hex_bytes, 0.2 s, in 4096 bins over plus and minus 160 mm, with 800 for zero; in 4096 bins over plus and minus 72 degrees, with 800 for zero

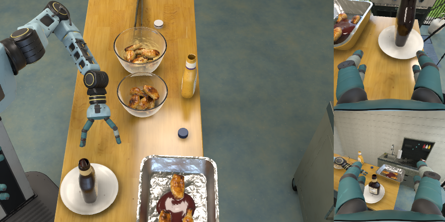R -403 1034 586, 94 7 33, 34 -13 -93, 112, tips 19 -66 131, 19 66 131, -19 66 131, -19 -66 131. L -199 1347 892, 10 57 -81, -99 -1 -12, 111, tips 19 65 132, 19 -63 132, -19 -63 132, -19 64 131. Camera 1438, 2 79 61, 100 -3 0

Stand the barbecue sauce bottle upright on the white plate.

8007FF8018008008000008008008008008008008008008008008008007FB7E27E6800800800000800800800800800800800800800800800800
